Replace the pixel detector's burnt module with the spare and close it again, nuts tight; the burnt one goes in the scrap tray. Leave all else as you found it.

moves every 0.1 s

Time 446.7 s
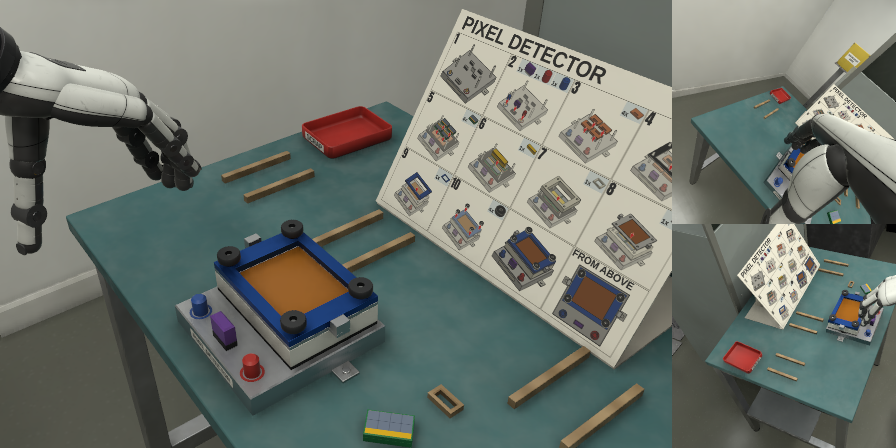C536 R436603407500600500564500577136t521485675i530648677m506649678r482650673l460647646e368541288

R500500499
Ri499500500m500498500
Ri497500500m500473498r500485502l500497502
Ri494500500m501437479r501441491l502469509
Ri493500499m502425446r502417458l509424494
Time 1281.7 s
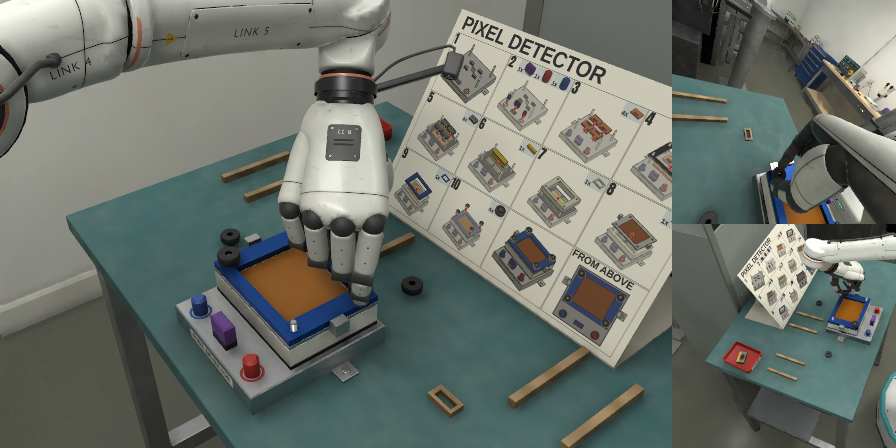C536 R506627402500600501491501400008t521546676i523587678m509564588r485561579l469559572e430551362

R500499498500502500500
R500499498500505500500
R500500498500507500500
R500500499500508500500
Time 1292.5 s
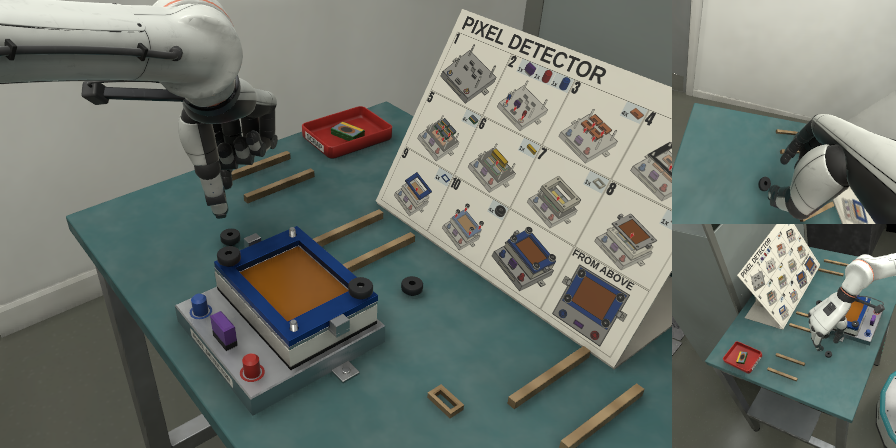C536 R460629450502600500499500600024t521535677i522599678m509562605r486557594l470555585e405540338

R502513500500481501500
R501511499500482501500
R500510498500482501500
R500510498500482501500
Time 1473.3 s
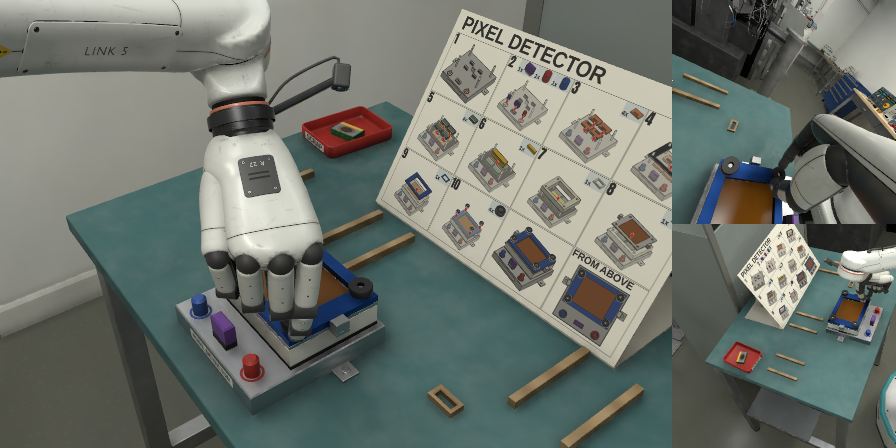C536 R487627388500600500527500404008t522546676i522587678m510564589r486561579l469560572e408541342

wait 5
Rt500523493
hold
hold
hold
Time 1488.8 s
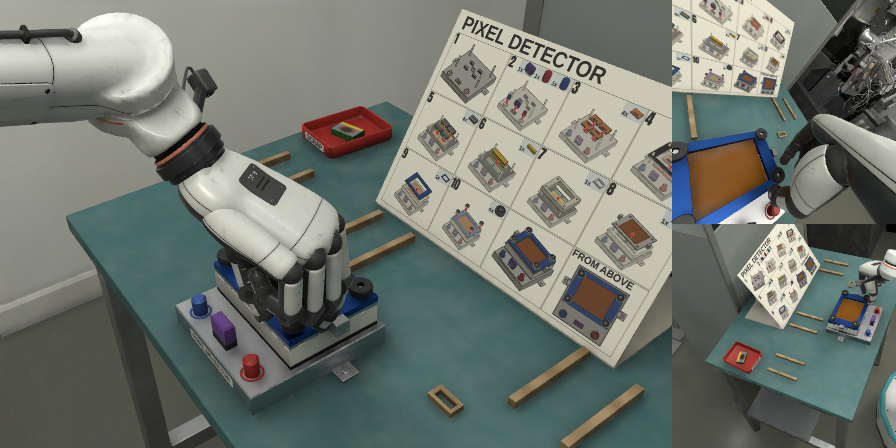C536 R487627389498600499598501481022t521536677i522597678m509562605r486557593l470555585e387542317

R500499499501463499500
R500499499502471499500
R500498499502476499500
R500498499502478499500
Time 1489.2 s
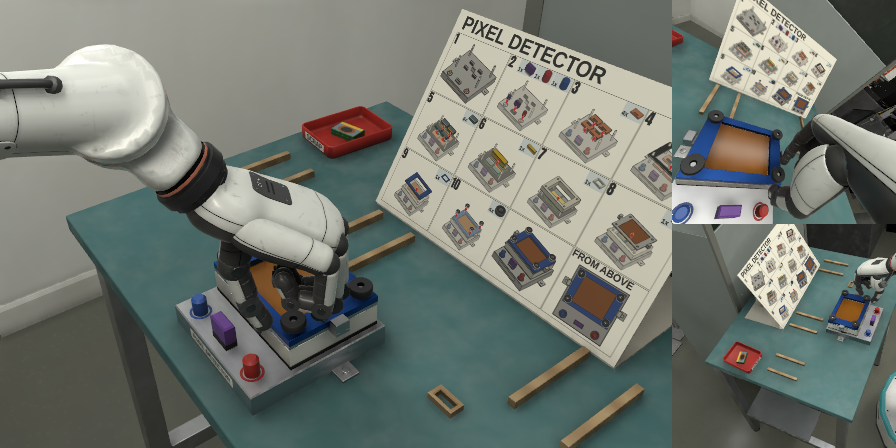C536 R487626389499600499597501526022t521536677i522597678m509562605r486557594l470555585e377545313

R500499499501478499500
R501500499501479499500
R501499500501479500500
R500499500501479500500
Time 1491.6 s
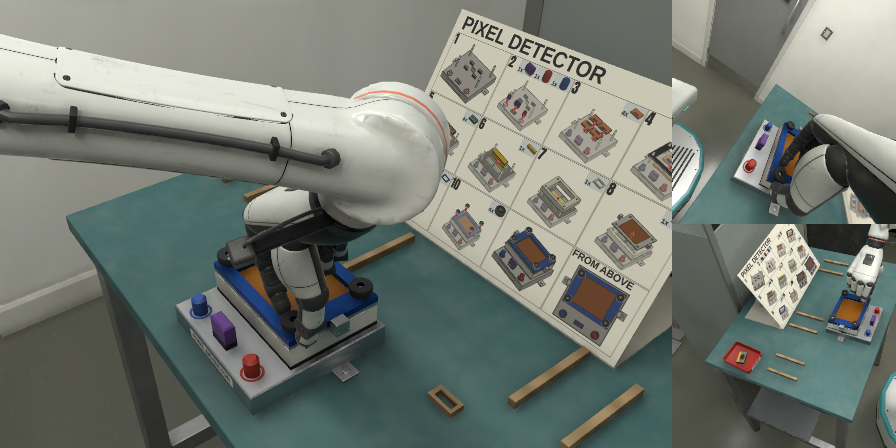C536 R487628388501600500449500586016t521540677i521593678m509562605r486557594l470555585e411541335

Rt500504500i500494500
Rt500504500i501494500
Rt500504500i501494500
Rt500504500i501494500
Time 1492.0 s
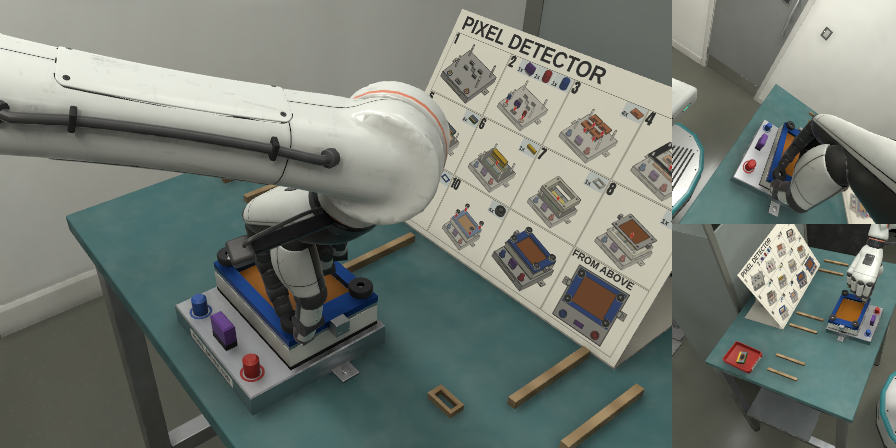C536 R487628388501600500449500586009t521544677i522587679m509562605r486557594l470555585e411541335

R500500499t500504500i500499500
Rt500505500
Rt500505500
Rt500505500
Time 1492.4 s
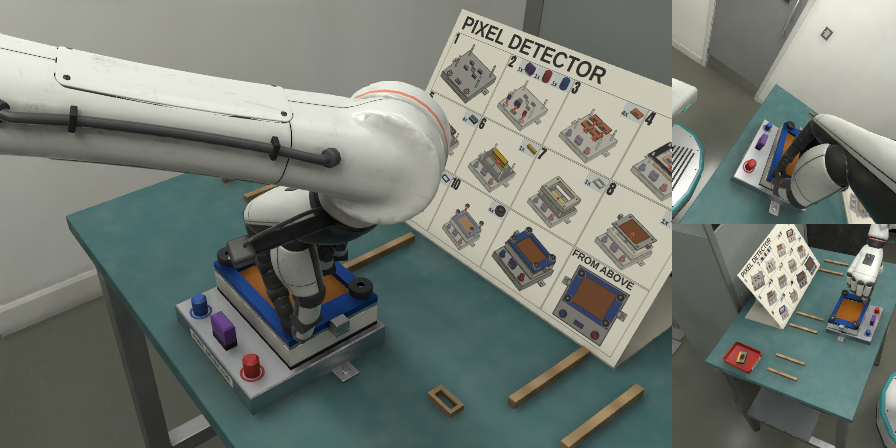C536 R487628388501600500449500586005t521548677i522587679m509562605r486557594l470555585e412541335

Rt501504499i501494499
Rt501513496i502484496m500499497r500501497l500501497
Rt503523492i504476492m500499495r500500496l501500496
Rt503526491i505473490r500500496l501501496
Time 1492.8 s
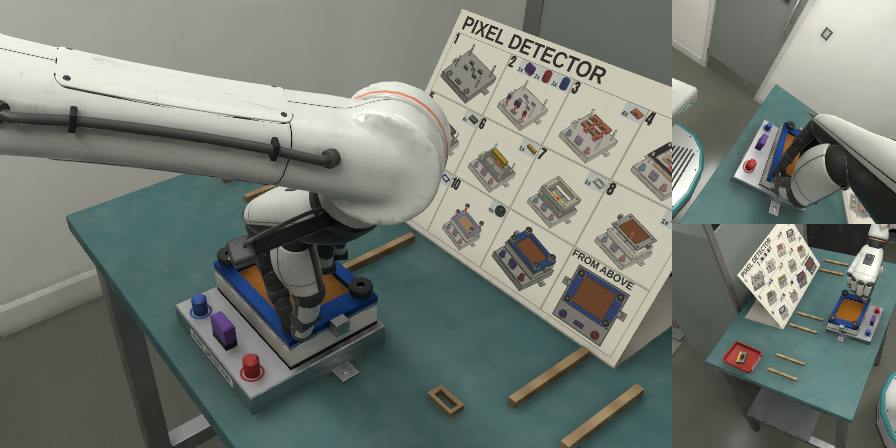C536 R487628388501600500449500586002t521550677i522585679m509562602r486558591l470556582e412541335

R499501500m500500495r500500496l501501496
Rm500500495r500500496l500501496
Ri502474490m500500496r500501496l500500497
Rt505526491m500500496r500501496l500501497
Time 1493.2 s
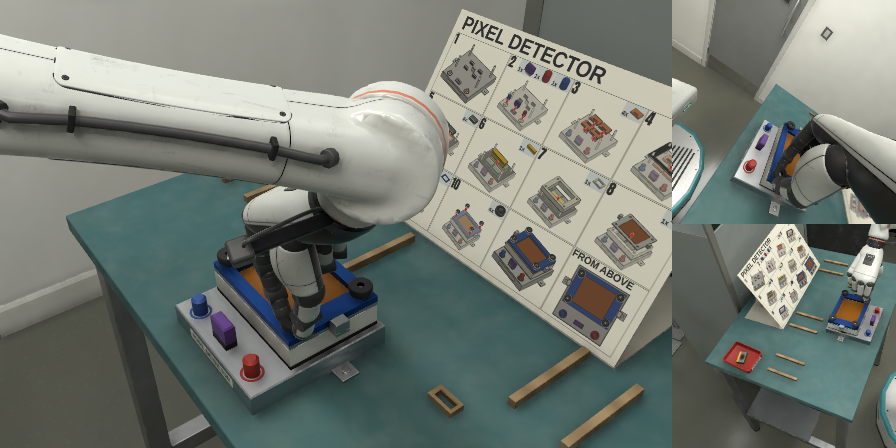C536 R487628388501600500449500586001t519550677i524584679m509562596r486558585l470556577e411540335

Rm500500496r500501496l500501497
Rm500500496r499501496l500501497
Rm500501496r499501497l500501498
R500501499500503500500r499502498
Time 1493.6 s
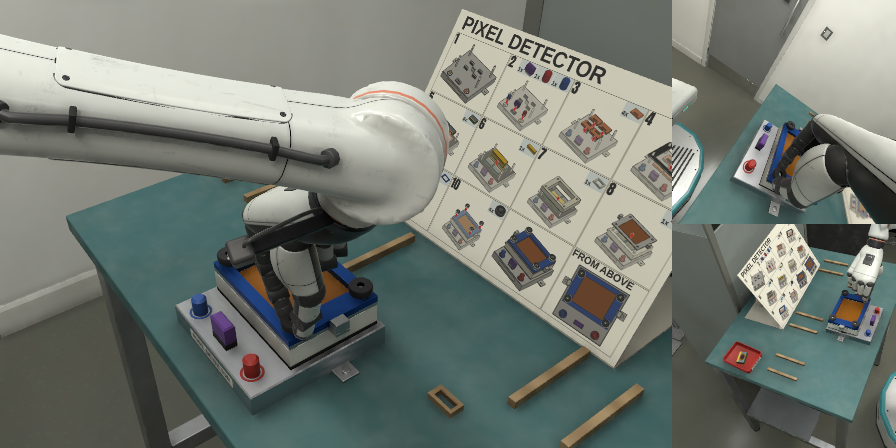C536 R487628388501600500450500586002t519550677i523584678m510563590r486559581l470558573e411541335

R500501499499507500500m500502498r500502498l500501499
R500500500500499500500
Rl500501499
hold
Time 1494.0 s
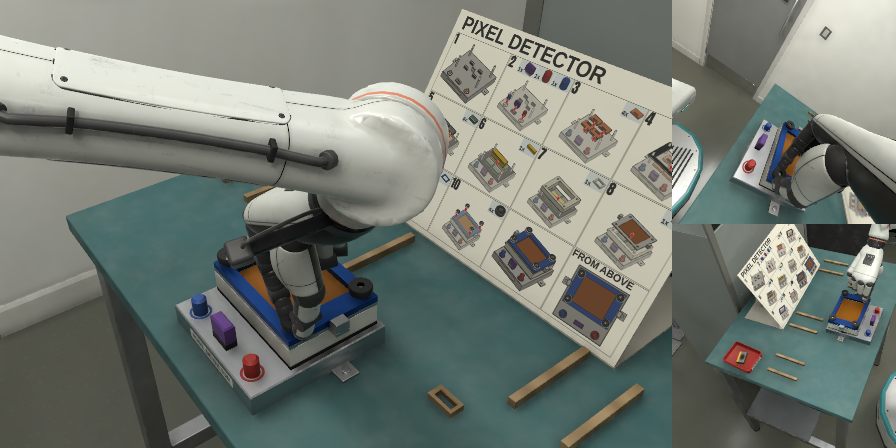C536 R487628388501600501450500587003t519550677i522584678m510564589r486561579l469559572e411540335

hold
hold
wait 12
Rt502514496i502487496
Rt500501500i500499500
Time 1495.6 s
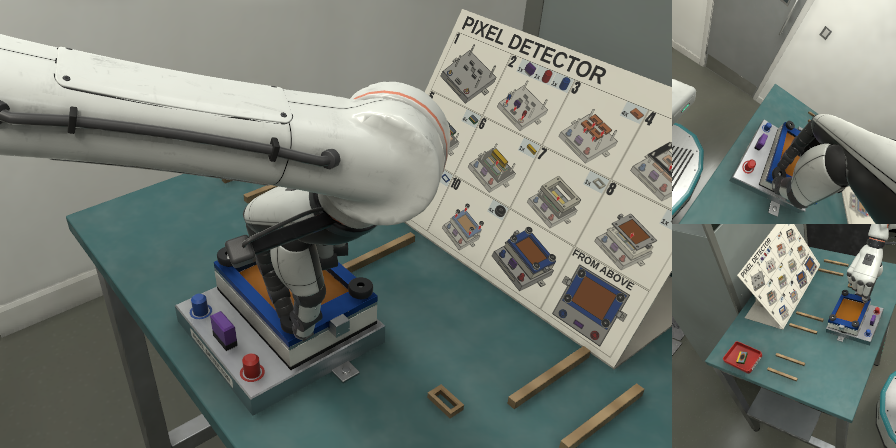C536 R487628388501600500450500587003t519550677i523584678m510564589r486561579l469559572e411541335

Rt500498500i500501500m500500501r500500501l500500501
R499500499t501498500i500502500
Rt501498499i500502499m500499501r500499501l500499501
Rt501497500i500503500m500499502r500499501
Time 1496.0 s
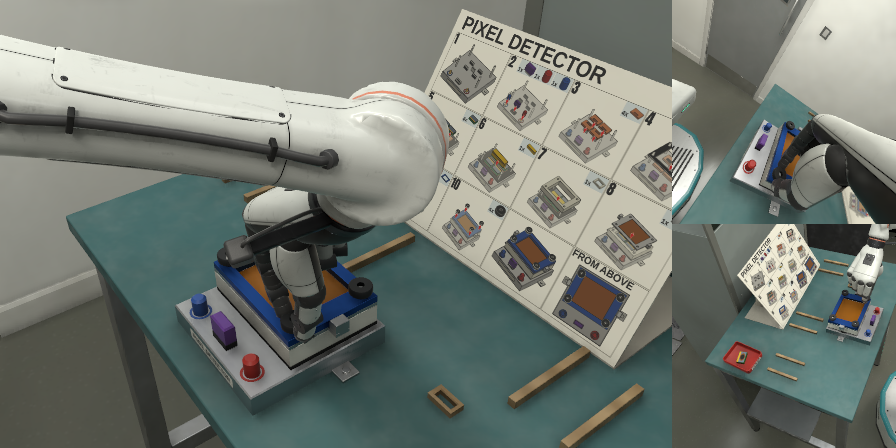C536 R487628388501600500450500587008t519547677i523587679m510564590r486561580l469559573e411540335

Rt501492500i499507500m499499507r500498506l501498505
Rt502491500i499509500m499498510r500498508l501497508
Rm499499510r500499508l501498508
Rm500500507r500499507l501499506
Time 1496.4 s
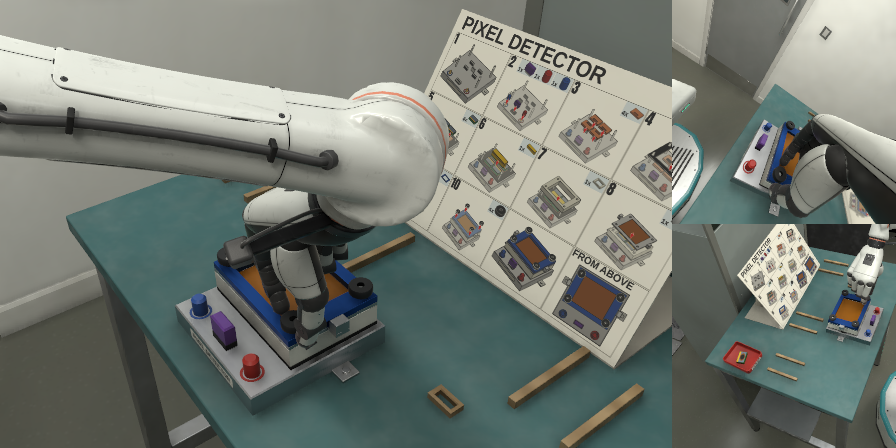C536 R487628388501600500450500587020t521537677i522596678m509561601r486558588l470556581e411540335

Rm500500504r500499505
Rm500500502
Rm500500501l500500501
Rm500500501
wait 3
R500499500
hold
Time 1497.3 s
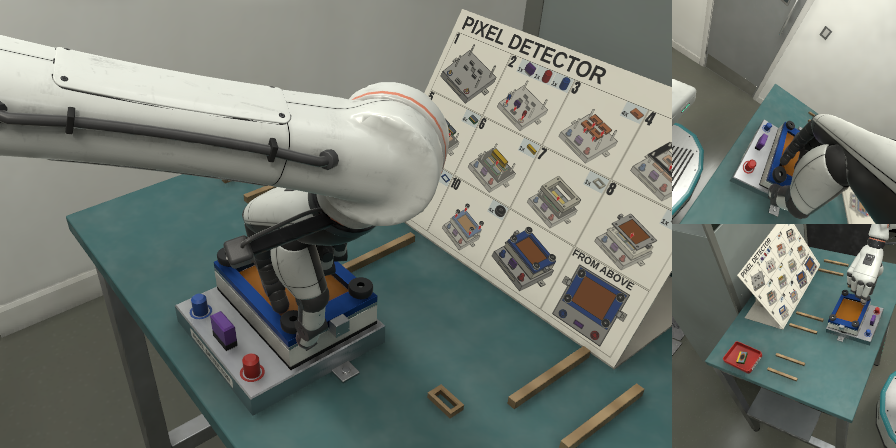C536 R487628388501600500450500587021t521537677i522597678m509562605r486557593l470556585e411540335

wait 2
R499499500
R499498500t500503500i500496500
Rt500505500i500494500
Ri500494500
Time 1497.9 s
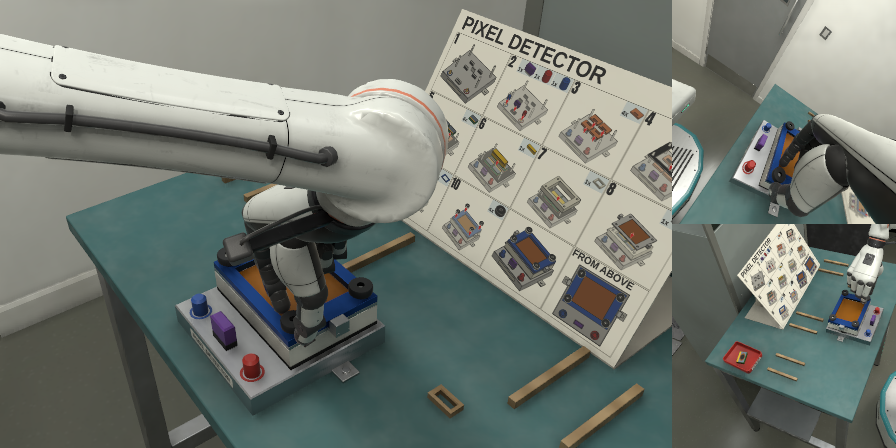C536 R487627388501600500450500587015t521540677i522592678m509562605r486557593l470556585e411540335

Rt500504500i500493500
Rt500504500i501493500
Rt500504500i501493500
Rt500499500i501497499
Rt500503499i501493498m500500499l500500499
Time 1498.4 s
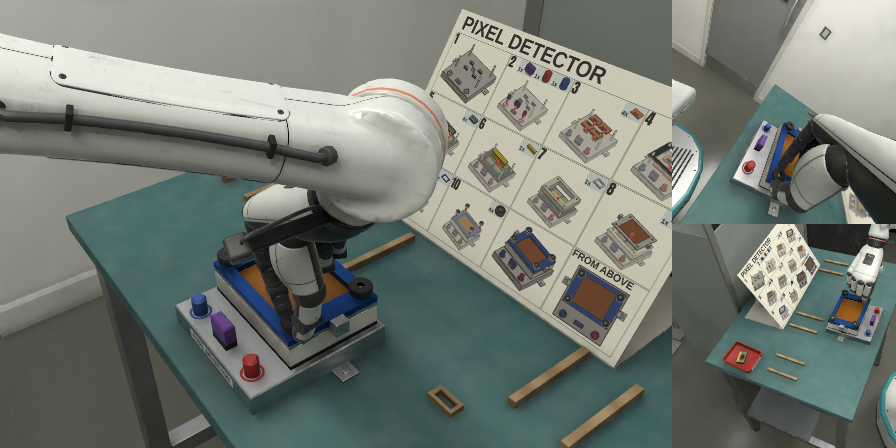C536 R487627389501600500450500587011t521543677i522588679m509562605r486557593l470556585e411540335

Rt500507498i501490497m500500496r500501496l500500497
Rt501510497i502488496m500499495r500500496l501500496
Rm500500495r500500496l501501496
Rt501509498m500500495r500500496l501501496
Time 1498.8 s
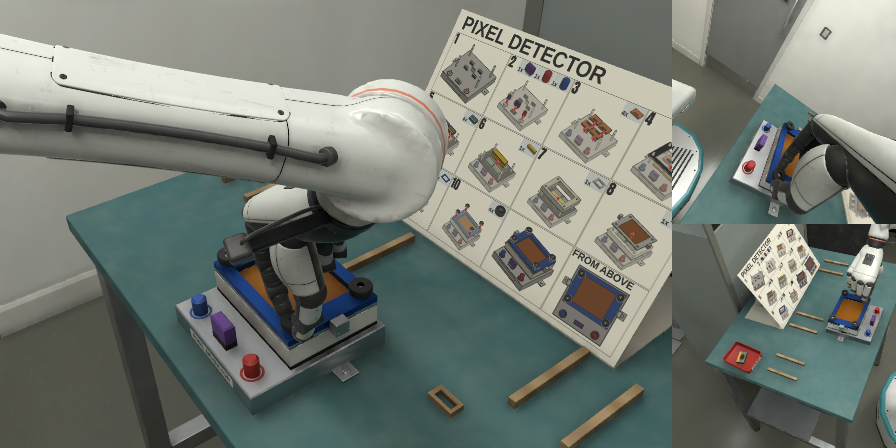C536 R487627389501600500450500587008t521544676i523587678m509562599r486557589l471556580e411540335

Ri501489497m500500496r500500496l500501497
Rm500500496r500501496l500501497
Rm500500496r500501496l500501497
Rt501511497i502486496m500500496r500501496l500501497
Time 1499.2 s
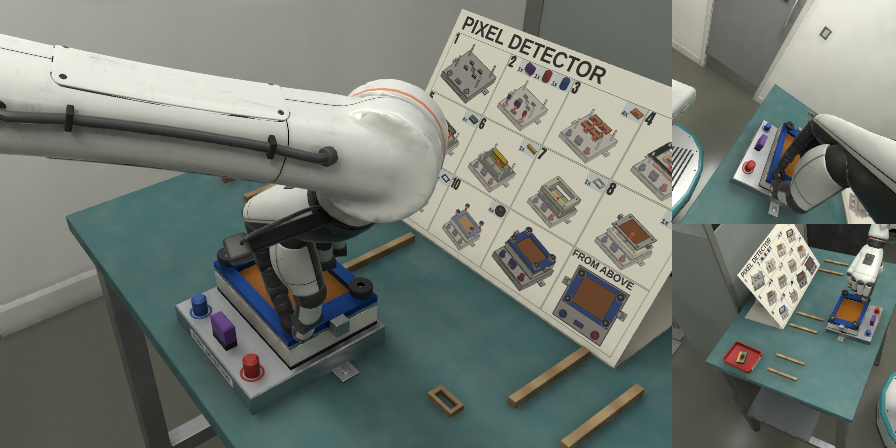C536 R487627388501600500450500587008t521544676i522587678m509562594r486558583l470558575e411540335

Rt502519495i503478493m500501497r499501497
Rt503523493i504474491m500501497r499502498l500501498
Rt503524493i505474491m500501497r499502498
Rm500501498r500502498l500501499
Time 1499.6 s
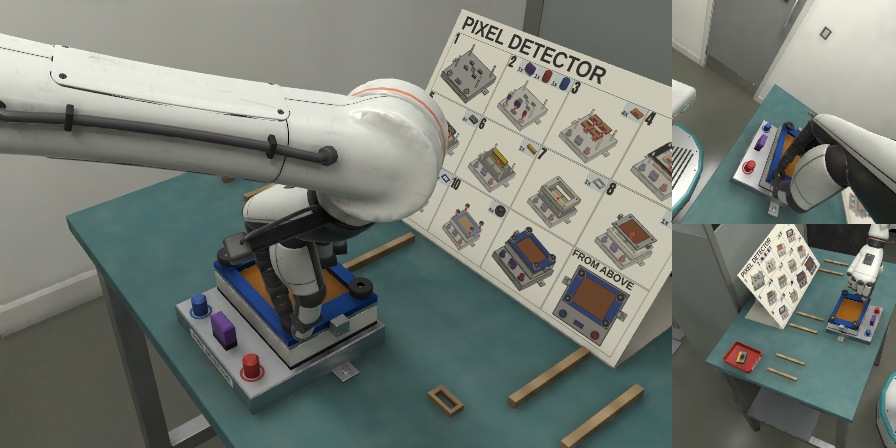C536 R487627389501600500450500587008t522545676i522586678m509563590r485560581l470559573e411540335

Ri504474490l500501499
Ri503473490
hold
hold
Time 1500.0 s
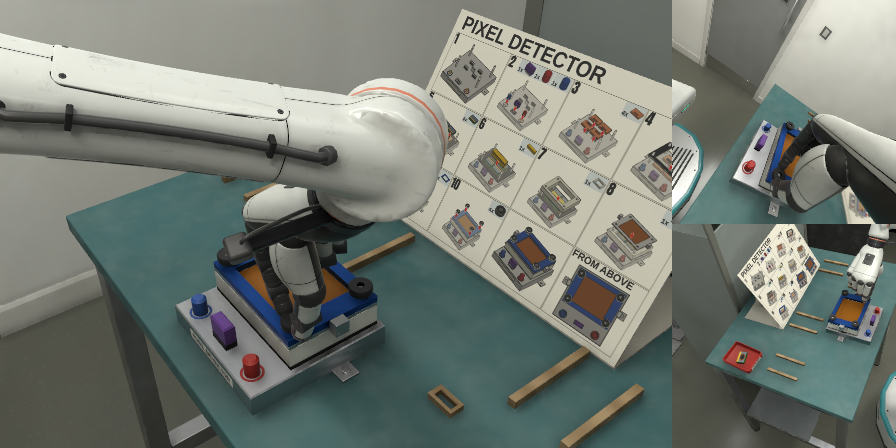C536 R487627388501600500450500587008t522546676i522586678m509564589r486561580l469560572e411540335

R500500499500504500500
R500500499500511500500
R500500499500515500500
R500500499501516500500
